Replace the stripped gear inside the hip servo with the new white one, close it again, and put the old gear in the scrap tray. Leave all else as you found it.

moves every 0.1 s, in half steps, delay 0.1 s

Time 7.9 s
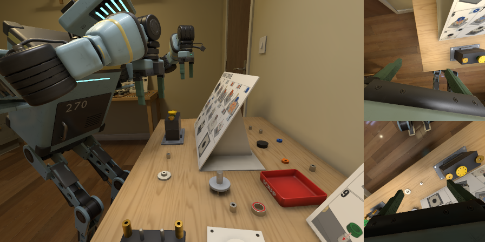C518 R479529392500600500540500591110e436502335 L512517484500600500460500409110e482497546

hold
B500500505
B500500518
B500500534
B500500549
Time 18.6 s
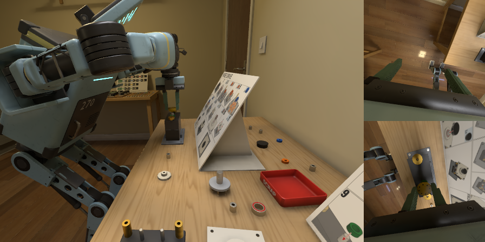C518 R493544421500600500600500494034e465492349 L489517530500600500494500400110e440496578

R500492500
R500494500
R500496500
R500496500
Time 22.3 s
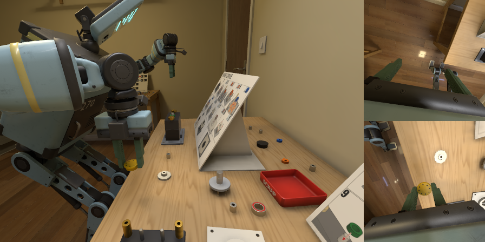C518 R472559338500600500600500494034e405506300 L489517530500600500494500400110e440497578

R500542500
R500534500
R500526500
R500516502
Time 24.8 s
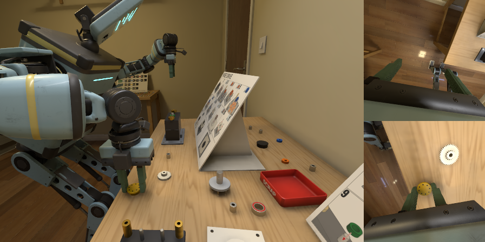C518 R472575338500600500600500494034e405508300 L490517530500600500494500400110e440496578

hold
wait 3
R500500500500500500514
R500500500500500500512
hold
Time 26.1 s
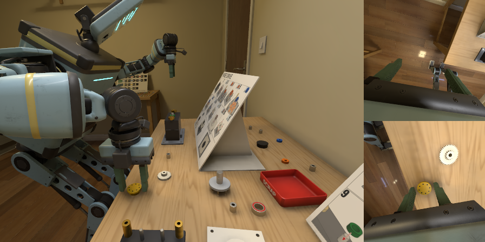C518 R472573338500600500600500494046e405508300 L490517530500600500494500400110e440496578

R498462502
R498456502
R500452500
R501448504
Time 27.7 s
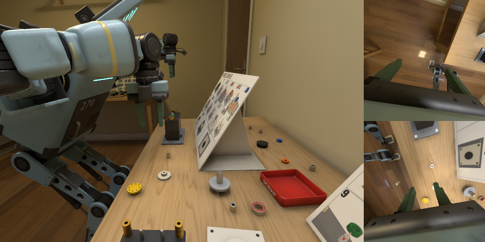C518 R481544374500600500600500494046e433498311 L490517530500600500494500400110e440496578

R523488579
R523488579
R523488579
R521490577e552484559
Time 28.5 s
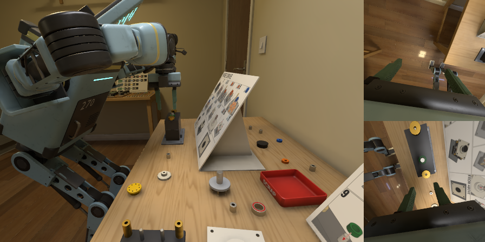C518 R490539409500600500600500494046e459490339 L490517530500600500494500400110e440496579

R516506560
R514516550
R509528539
R504534522
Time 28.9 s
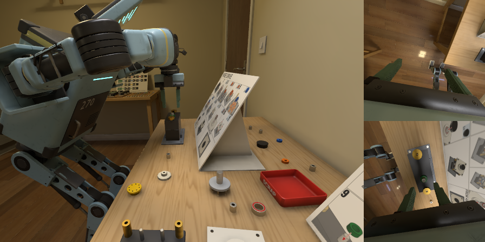C518 R493542419500600500600500494046e464491347 L490517530500600500494500400110e440496579

R501536508
R500534500
R500526498
R500514498
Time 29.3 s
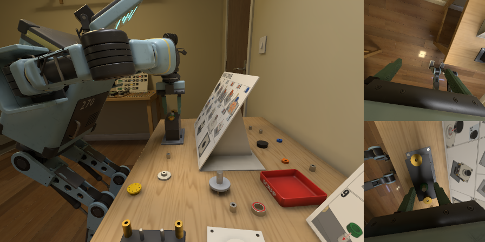C518 R493549421500600500600500494046e465495349 L490517530500600500494500400110e440496579

hold
hold
R500502500
R500504500
R500504498
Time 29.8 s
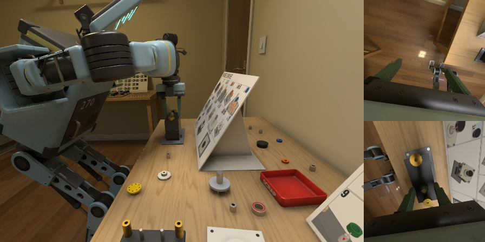C518 R493551421500600500600500494046e465496349 L490517530500600500494500400110e440496579

R498504500
hold
R500500500
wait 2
R500500500500500500494
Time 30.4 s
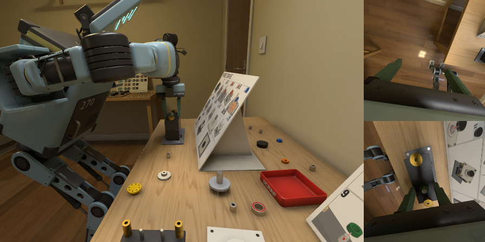C518 R493551421500600500600500494046e465496349 L490517530500600500494500400110e440496579

hold
R500500500500500500494
hold
R500500500500500500494
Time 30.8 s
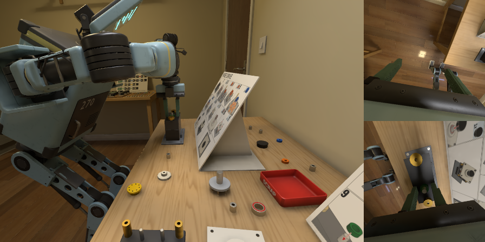C518 R493551421500600500600500494034e465496349 L490517530500600500494500400110e440496579

hold
R500500500500500500494
hold
R500500500500500500494
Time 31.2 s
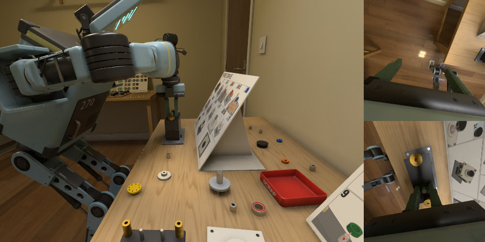C518 R493551421500600500600500494022e465496349 L490517530500600500494500400110e440496579

hold
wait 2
R500498500500500500494
R500494500
R500490500
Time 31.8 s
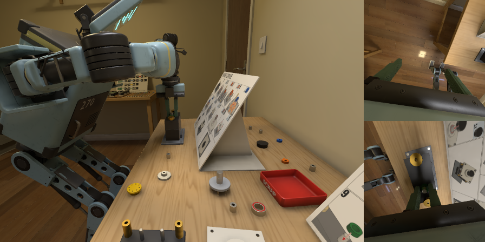C518 R493551421500600500600500494021e465496349 L490517530500600500494500400110e440496579

R500488500
R500486500
R498484500e500486500
R498484500e498484500
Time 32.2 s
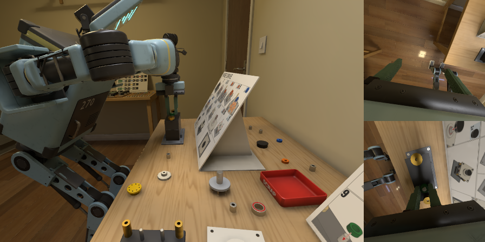C518 R493549421500600500600500494021e465495349 L490517530500600500494500400110e440496579

R500486500
R500486500
R500490500
R500490500
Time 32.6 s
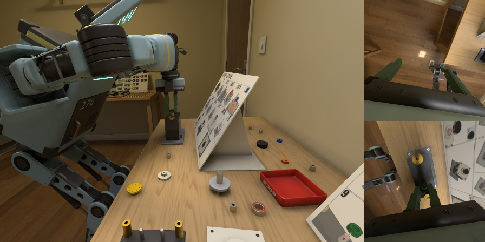C518 R493546421500600500600500494021e465493349 L489517530500600500494500400110e440496579

R500494500
R500496500
hold
hold
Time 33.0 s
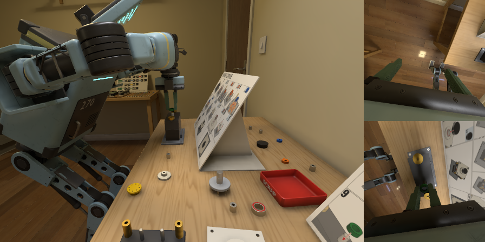C518 R493544421500600500600500494021e465492349 L490517530500600500494500400110e440496579

hold
R498500490
R494498479
R492496467
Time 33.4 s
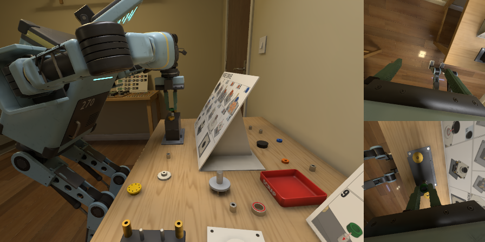C518 R492544420500600500600500494021e464492348 L490517530500600500494500400110e440496579

R493496461
R491498455
R488498447
R484498440
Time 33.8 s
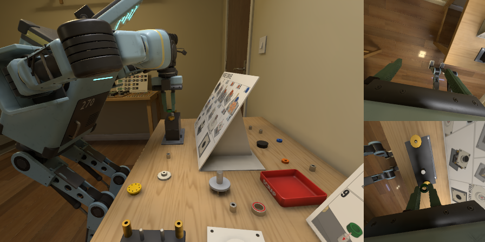C518 R491543411500600500600500494021e461492341 L490517530500600500494500400110e440496579

R481498434
R481502430
R478506429e453504444 Le498500500
R478508425e447504445
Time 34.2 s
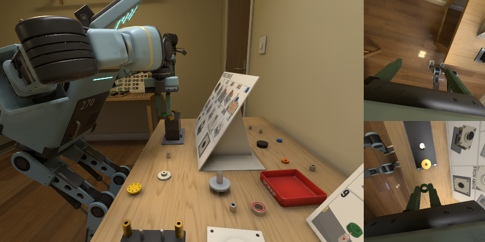C518 R487543396500600501600500494021e453494329 L490517530500600500494500400110e440496579

R475510423e442512444
R473512424e442514450
R473514424e438516451
R473514424e435516455
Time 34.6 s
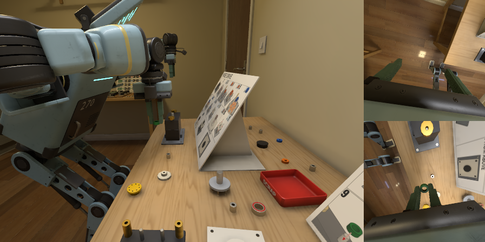C518 R481546379500600500600500494021e440496316 L490517530500600500494500400110e439496579

R473514422e431514458
R473514422e430514462
R475514423
R481522430
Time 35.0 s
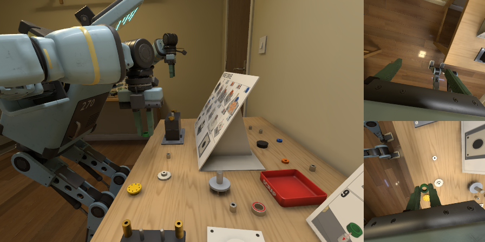C518 R476549362500600501600500494021e425499307 L490517530500600500494500400110e440496579

R484532438
R489544451
R492554467
R495556483
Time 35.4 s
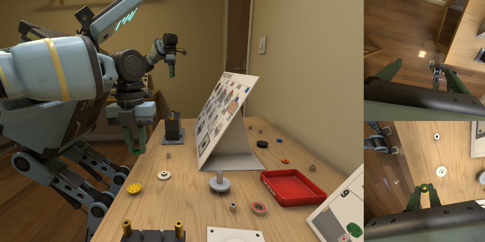C518 R473557350500600500600500494021e413504302 L489517530500600500494500400110e439496579

R497554494
R498548500
R500544500
R500536500
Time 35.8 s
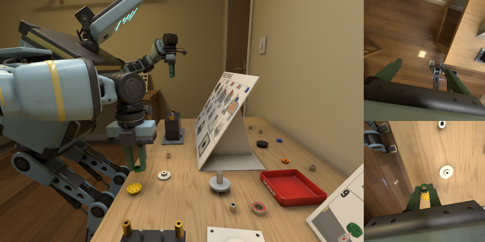C518 R472568349500600500600500494021e411507301 L490517530500600500494500400110e439496579

R500528500
R500514500
R500504500
hold
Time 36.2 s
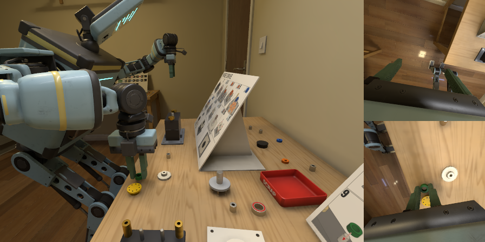C518 R472573349500600500600500494021e412508301 L490517530500600500494500400110e440496579

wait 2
R500502502
R500506502
R500508500
R500508500
R500508500
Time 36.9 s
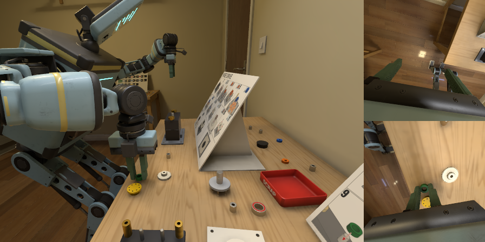C518 R472574349500600500600500494021e412509301 L490517530500600500494500400110e440496579

R500508500
R500506500
R500506500
R500500500
hold
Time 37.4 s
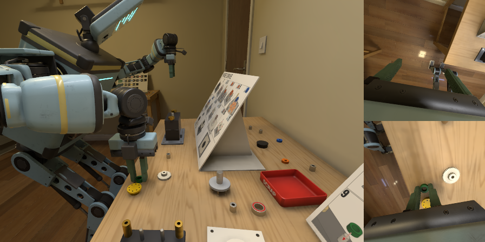C518 R472575349500600500600500494021e412509302 L490517530500600500494500400110e440496579

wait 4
R500500500500500500515
hold
hold
hold
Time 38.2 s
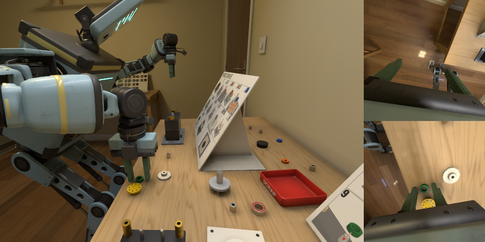C518 R472575349500600500600500494036e412509302 L490517530500600500494500400110e440496579

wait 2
R500490500
R500478502
R500468502
R500460502
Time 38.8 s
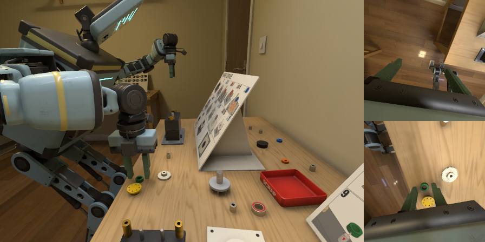C518 R472572349500600500600500494036e412508301 L490517530500600500494500400110e440496579

R500452500
R500446500
R501442506
R505440515
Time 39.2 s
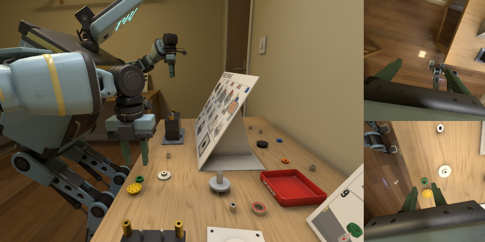C518 R472560350500600500600500494036e412506301 L489517530500600500494500400110e440496579

R512444530
R519450545
R524464561e563476523
R526478572
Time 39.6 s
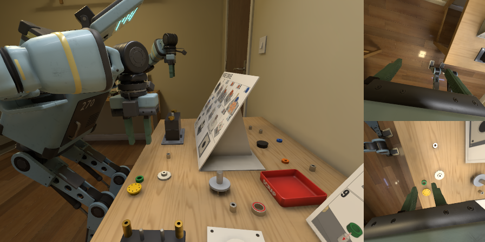C518 R475550357500600500600500494036e418503303 L489517530500600500494500400110e440496579

R527486576
R525488577
R527486576
R527486578
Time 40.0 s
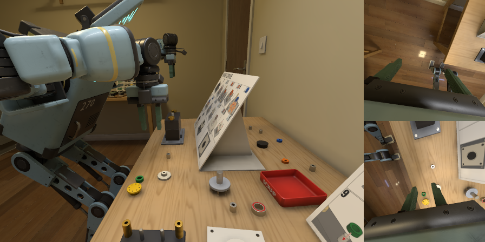C518 R480546374500600500600500494036e433500311 L490517530500600500494500400110e440496578

R527486576
R524486573e556482550
R524488571e552482551
R526492570e549486556
